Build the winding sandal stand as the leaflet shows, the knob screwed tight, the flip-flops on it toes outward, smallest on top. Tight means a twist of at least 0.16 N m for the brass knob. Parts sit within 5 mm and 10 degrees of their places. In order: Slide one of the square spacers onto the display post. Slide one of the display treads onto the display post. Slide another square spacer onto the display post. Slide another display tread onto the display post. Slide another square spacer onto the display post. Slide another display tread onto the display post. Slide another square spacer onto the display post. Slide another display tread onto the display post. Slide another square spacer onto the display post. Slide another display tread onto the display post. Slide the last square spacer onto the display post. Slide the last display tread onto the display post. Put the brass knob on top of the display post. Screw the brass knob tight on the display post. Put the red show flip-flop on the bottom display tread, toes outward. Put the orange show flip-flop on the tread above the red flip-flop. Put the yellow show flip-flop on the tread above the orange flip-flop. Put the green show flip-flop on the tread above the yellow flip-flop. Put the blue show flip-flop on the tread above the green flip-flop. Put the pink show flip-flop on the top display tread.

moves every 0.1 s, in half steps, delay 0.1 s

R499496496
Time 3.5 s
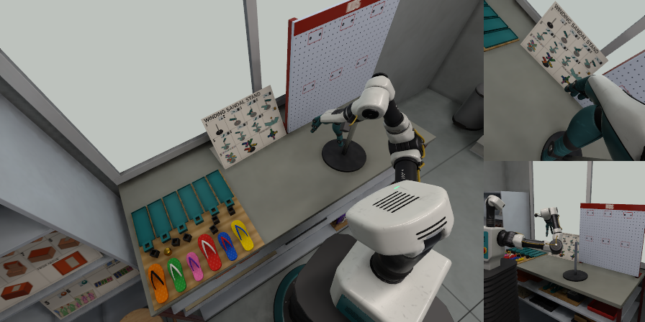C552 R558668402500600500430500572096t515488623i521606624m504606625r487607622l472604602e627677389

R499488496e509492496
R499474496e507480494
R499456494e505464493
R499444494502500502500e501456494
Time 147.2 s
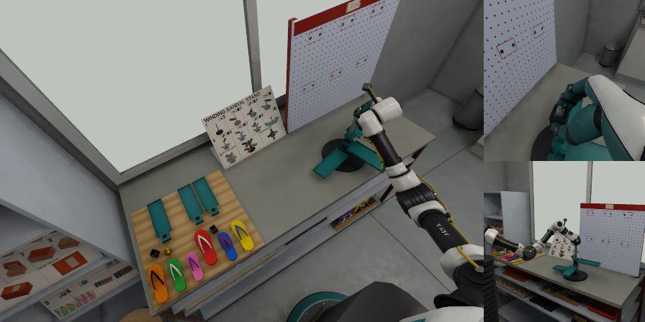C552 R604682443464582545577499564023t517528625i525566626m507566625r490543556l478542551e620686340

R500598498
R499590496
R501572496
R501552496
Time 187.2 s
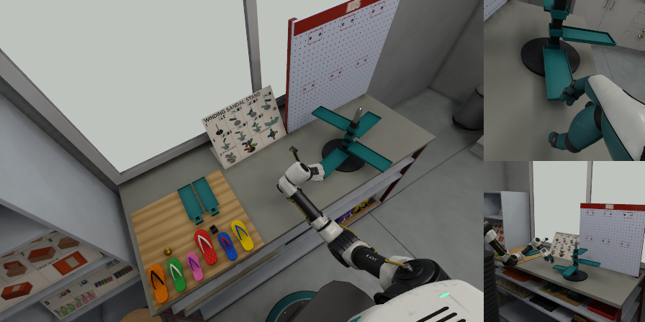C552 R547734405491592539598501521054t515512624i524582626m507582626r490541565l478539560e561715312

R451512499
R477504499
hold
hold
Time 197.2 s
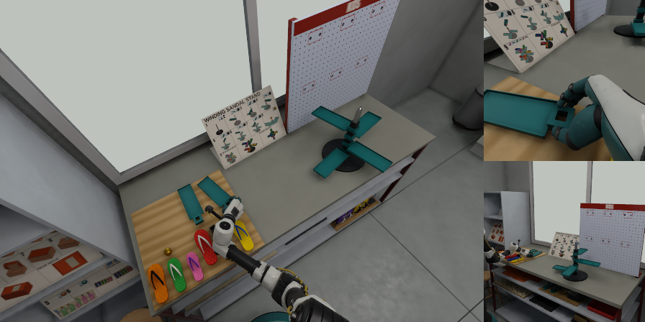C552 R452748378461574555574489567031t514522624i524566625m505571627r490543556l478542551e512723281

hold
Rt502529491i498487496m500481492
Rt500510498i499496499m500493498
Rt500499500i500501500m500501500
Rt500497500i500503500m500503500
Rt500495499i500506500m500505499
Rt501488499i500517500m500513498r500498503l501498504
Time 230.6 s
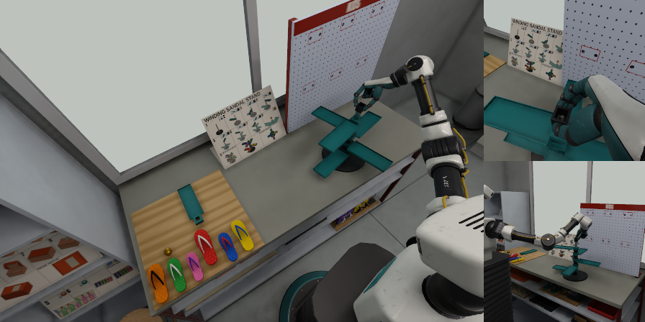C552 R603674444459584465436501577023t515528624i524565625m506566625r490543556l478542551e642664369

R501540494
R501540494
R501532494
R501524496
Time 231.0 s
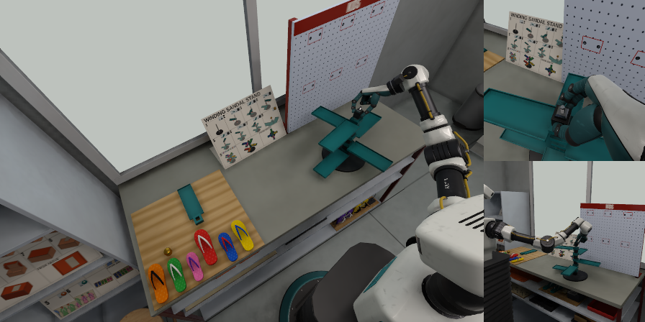C552 R603682444459584465436501577023t515528624i524566625m506566626r490543556l478542551e644666367

R501510496
R501502494
Ri498491498m500491496
hold
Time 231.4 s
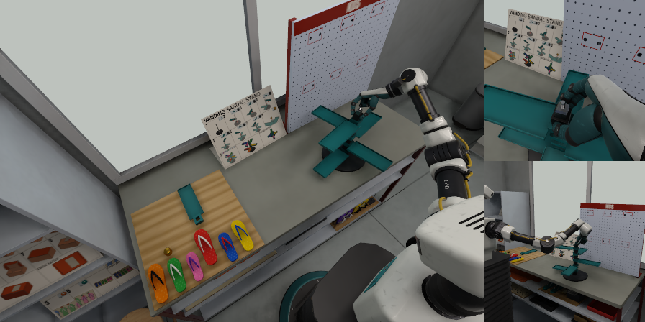C552 R603684444458584465436500577023t516528624i524566625m506566626r490543556l478542551e645667367

Rt500512496i499493498m500493497
Rt500504499i500497499m500498499
Rt500499500i501501500m500501501
Rt500497500i500503500m500503500
Rt500495500i500505500m499505500
Rt500484500i500515500m499515499r500500503l500498504
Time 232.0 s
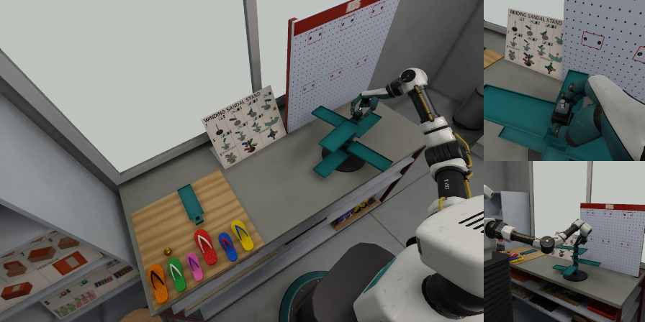C552 R604685444459584465436501577028t516526624i524569625m507569626r490543556l478542551e645667366

Rt500487500i500513500m500513500r500499504l500499503
Ri500507500m500508500r500498507l500498506
Rm500501500r500499504
Rm500499500r500501503l500500503
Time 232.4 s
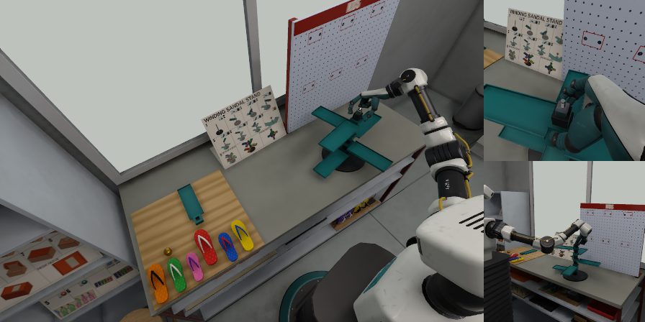C552 R604685444459584465436501577054t515513624i524581625m506582625r490541562l478539557e645667366

R502494498r500500502l501500502
R506480501502500500500
R512464506503500497500
R524462515506500492500r500499502l500500501
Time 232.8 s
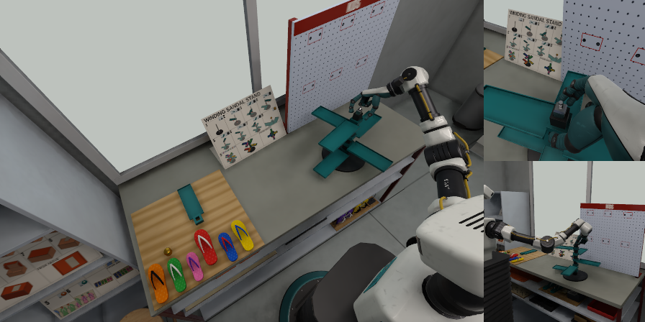C552 R605681445459585466436500577054t515512624i524581625m506581625r490541564l479539559e643666368

R532462524508500490500
R530448516508500490500
R521432501506500492500
R508440480
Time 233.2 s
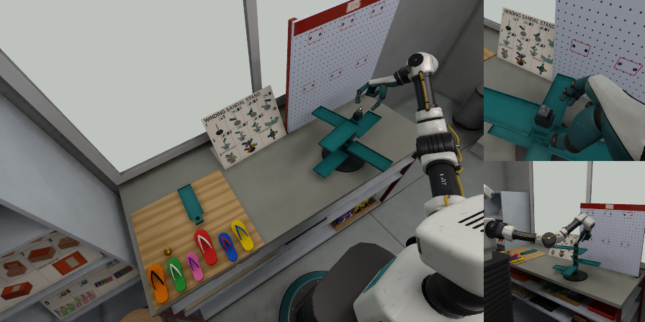C552 R611673450464588470436500577054t515512624i524581625m506581625r490540566l479539559e636661372

R492460463
R489478459
R489488468
R491494479500500500500
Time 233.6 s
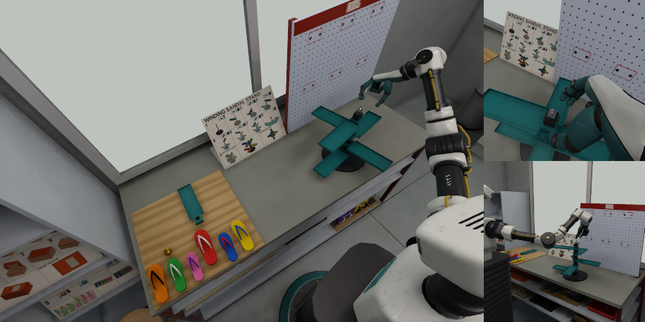C552 R610666443465589471436500577054t515512624i524581625m506581625r490540566l479539559e644660369

R494496491
hold
hold
hold
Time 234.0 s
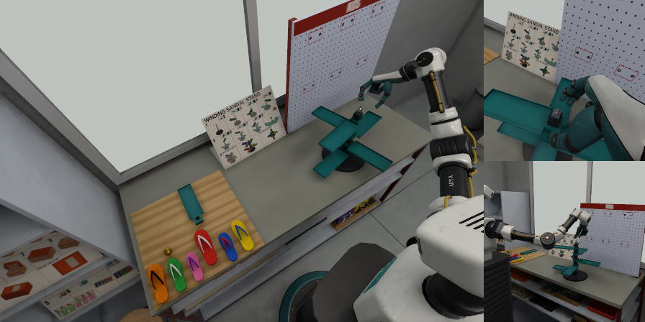C552 R609666443465589471436500577054t515512624i524581625m506581625r490540566l479539559e645660368

hold
B501501502
B503503509
B507507520
B511512531
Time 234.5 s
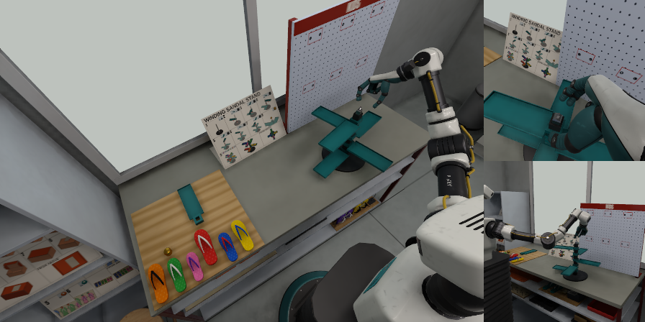C552 R605666443466589470435500576054t515512624i524581625m506581625r490540566l479539559e643660369

B514515540
B517518549
B520522558
B522525564
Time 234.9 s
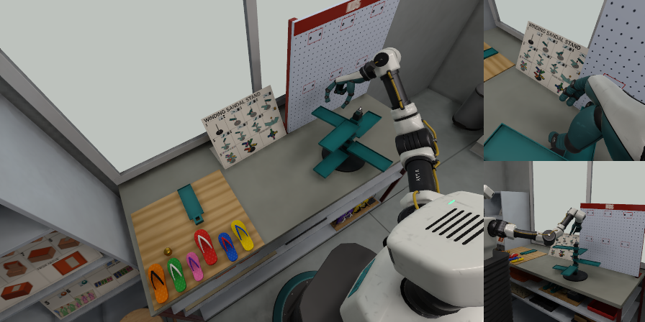C552 R571666446470589466425500566054t515512624i524581625m506581625r490540566l479539559e622660377

B523527570
B524528574
B525529577
B526531579
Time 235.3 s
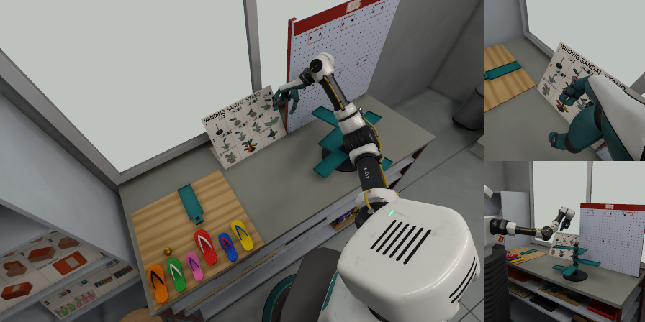C552 R508666439480589460411500546054t515512624i524581625m506581625r490540566l479539559e570660385

B526531579
B526530578
B525528575
B523526569
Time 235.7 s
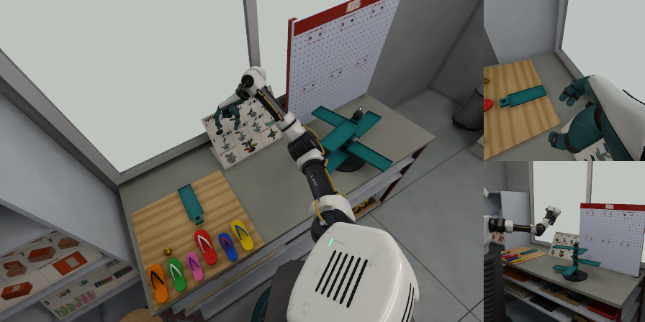C552 R451666418490589456403501523054t515512624i524581625m506581625r490540566l479539559e525660380

B521524564
B519522557
B517519550
B514515540
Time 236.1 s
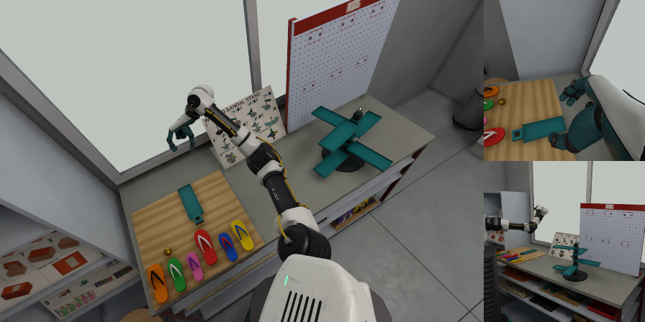C552 R413666394498589455400501506054t515512624i524581625m506581625r490540566l479539560e492660370

B510511530
B507508521
B504504510
hold
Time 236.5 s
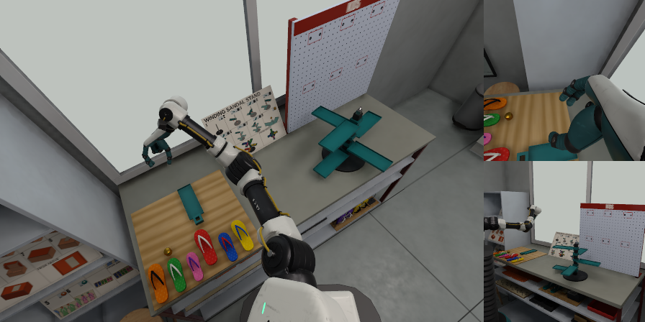C552 R399666384501589455400501499054t515512624i524581625m506581625r490540566l479539560e480660364

hold
hold
hold
hold
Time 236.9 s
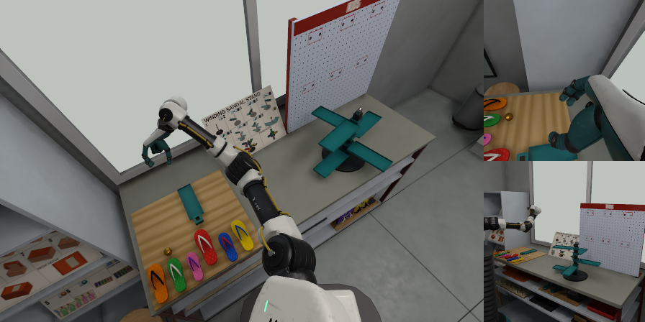C552 R400666384501589455400500499054t515512624i524581625m506581625r490540566l479539560e480660364

hold
hold
hold
R508518490500496500500
R511542485498490500500
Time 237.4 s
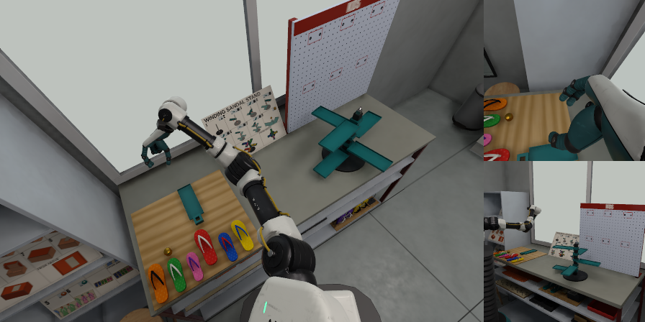C552 R400666384501589455400500499054t515512624i524581625m506581625r490540566l479539560e480660364

R518568482498484500500
R524588478496482501500
R527602473496480499500
R526610470496478499500
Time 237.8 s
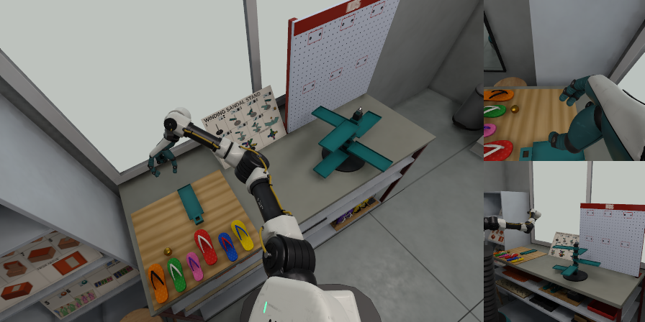C552 R404683380506588453401500487054t515512624i524581625m506581625r490540566l479539560e492661367

R526612468496476501500
R526614468496476501500
R524612470496476499500
R522608470496476499500
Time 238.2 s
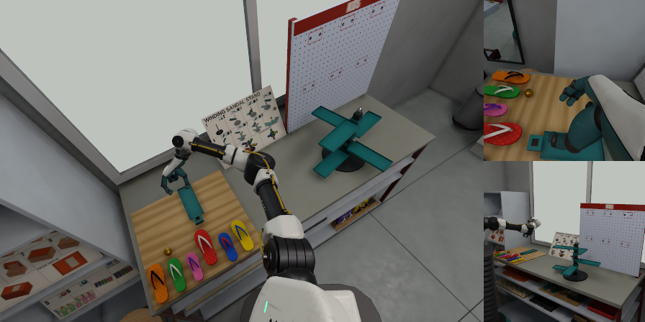C552 R409708374515587452405500470054t515512624i524581625m506581625r490540566l479539560e493670366

R520600471498478498500
R521590473498480498500
R518570478498484498500
R511548485500488498500
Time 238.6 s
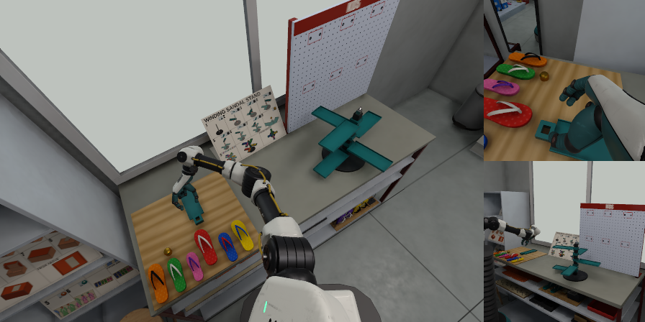C552 R413727369522585453410500457054t515512624i524581625m506581625r490540566l479539560e490679361

R506522490
hold
hold
hold
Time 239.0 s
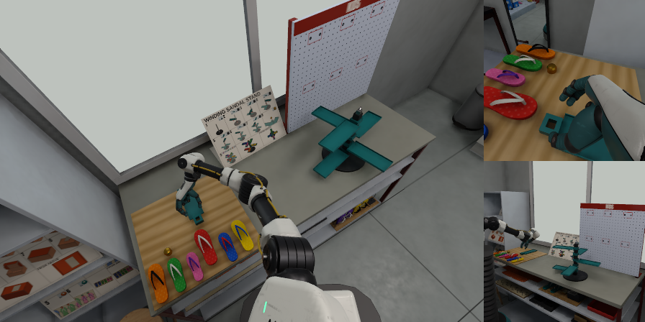C552 R414734367526585453412500452054t515512624i524581625m506581625r490540566l479539560e487683358

hold
hold
R502496498
R500496498
hold
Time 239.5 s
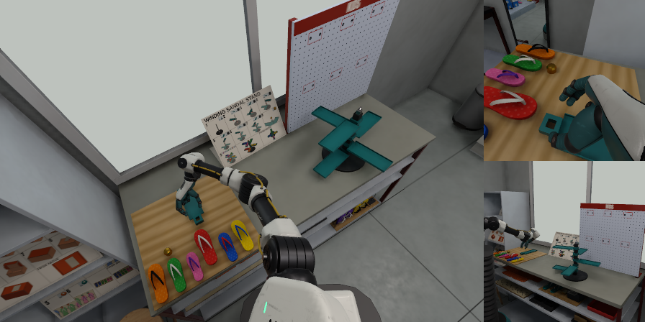C552 R414734367526585453412500452054t515512624i524581625m506581625r490540566l479539560e486683358

hold
hold
R506518492
R510540488
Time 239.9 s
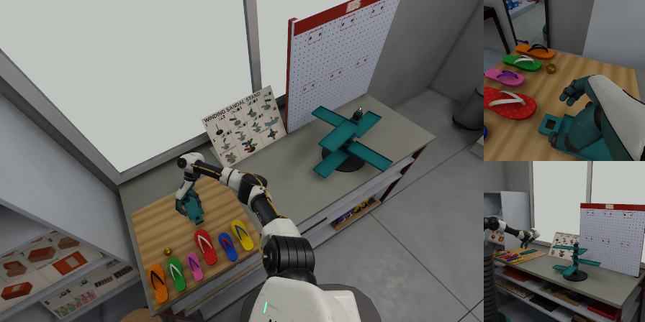C552 R414735367526585454412500452054t515512624i524581625m506581625r490540566l479539560e486684358

R511554483
R511552483
R511544483
R507532486
